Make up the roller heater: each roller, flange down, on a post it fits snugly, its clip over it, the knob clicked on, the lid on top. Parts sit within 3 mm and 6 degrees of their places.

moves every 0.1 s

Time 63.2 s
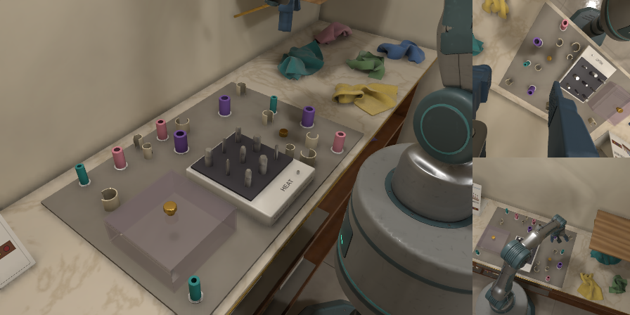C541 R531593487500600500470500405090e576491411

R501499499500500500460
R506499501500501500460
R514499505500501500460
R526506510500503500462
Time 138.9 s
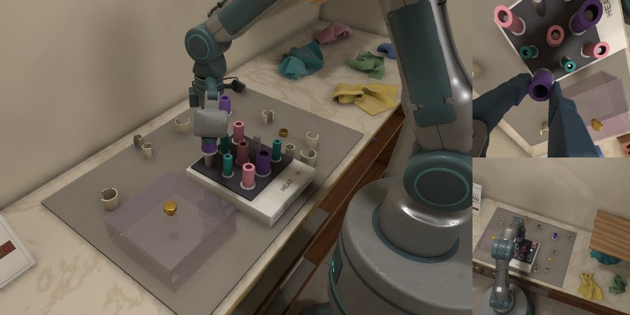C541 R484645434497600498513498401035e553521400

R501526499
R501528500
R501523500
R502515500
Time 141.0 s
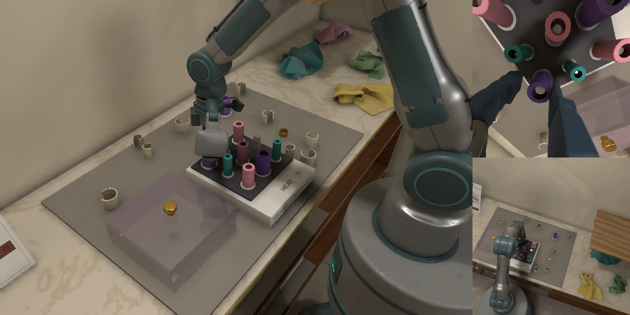C541 R484657434497600498514498401050e547526403

hold
R501496499
R501489499
R501479500
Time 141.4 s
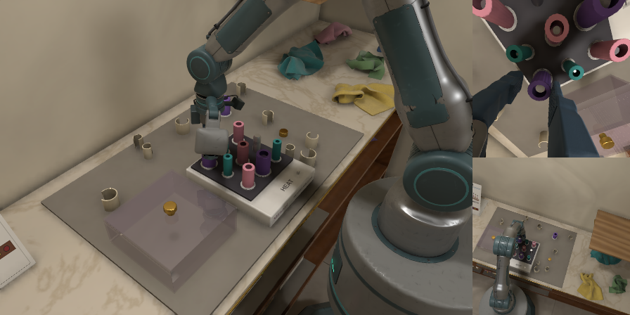C541 R484654434497600498514498401049e548525403

R501469506
R503466516
R504472533
R505482547500500499500
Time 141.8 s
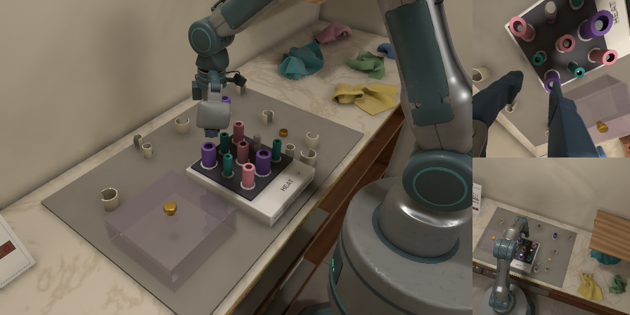C541 R485642443497600498514498401049e553522403

R505492556
R506498558501500499500
R506503558
R506506557502501499500
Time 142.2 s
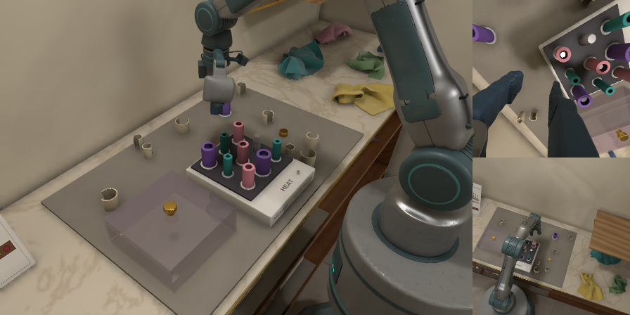C541 R487642467498600498514498401049e551527414

R506509556
R506510556
R506512556
R505514555502500499500
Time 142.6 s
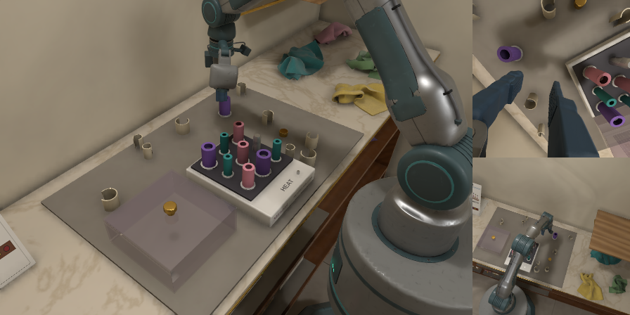C541 R490647490499600498513498401049e548536427

R505517553
R505518550
R504519542
R503518531502501500500
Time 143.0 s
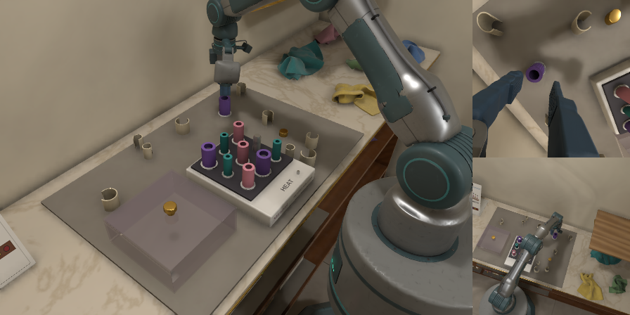C541 R491655510500600499513499401049e546549441

R502516516
R501512505
R500506499
hold
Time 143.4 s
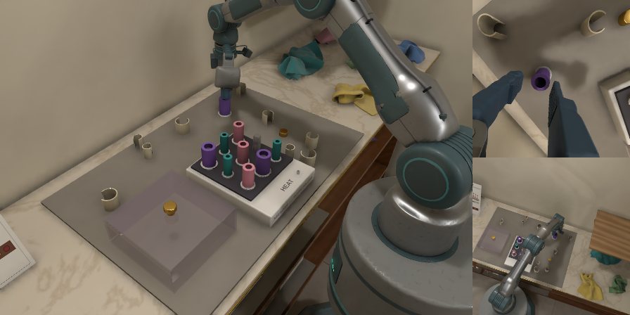C541 R492660513500600500512500401049e545554444

hold
R500499498
R500505499
R500512499
R501517500
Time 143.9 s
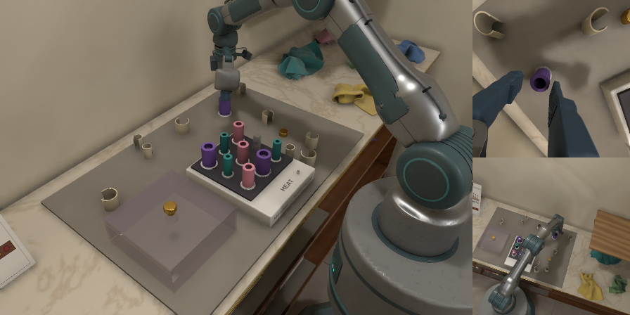C541 R492662513500600500512500401049e544555445

R501518499
R501515499
R500510500
hold
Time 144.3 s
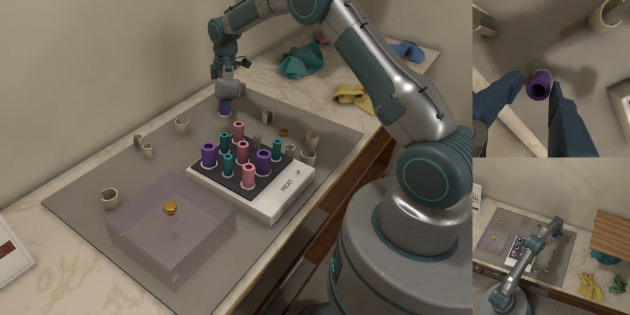C541 R492669513500600500512500401049e543558446

R501500499
hold
hold
R500498499500500500460
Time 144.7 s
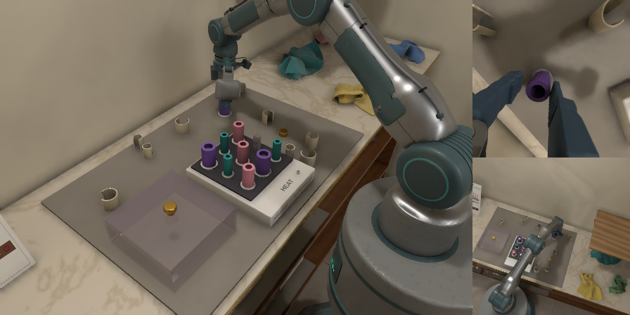C541 R492669513500600500512500401049e543558446

R500498499500500500460
R501499499500500500460
R501499499500500500460
R501499499500500500490
R501499499500500500490
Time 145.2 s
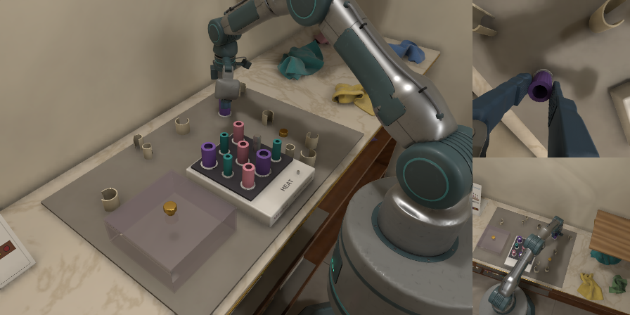C541 R491669513500600500512500401036e543558446

R501498499500500500490
R502490497
R503480492
R508468480
R513463468500499500500
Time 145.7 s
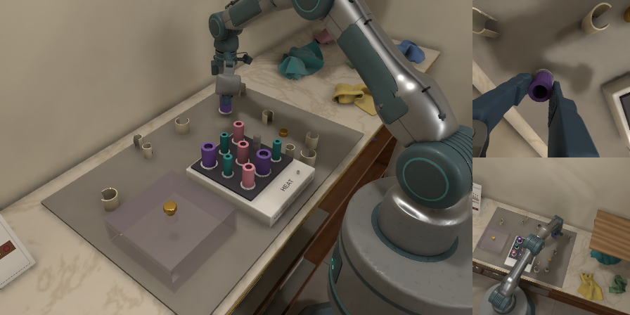C541 R493663510500600500512500401036e545552443

R516462459
R517465455
R519468452
R520470451
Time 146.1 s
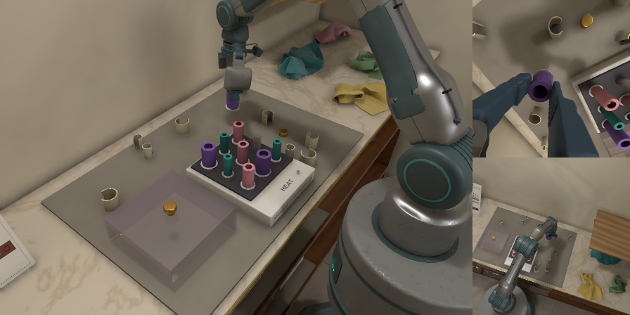C541 R499649493499600501513501401036e553535429

R520473450
R520475449
R520477448
R520479448499499500500
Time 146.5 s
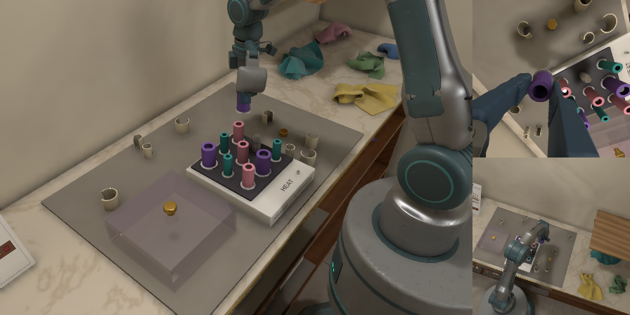C541 R507639472499600501513501401036e562522413

R521484448
R520490450
R516501460
R511510472
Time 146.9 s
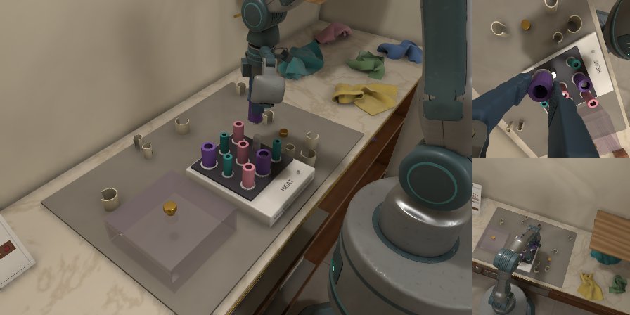C541 R515635453499600501514501401036e572515400

R505514485
R502512494
R501507498
hold
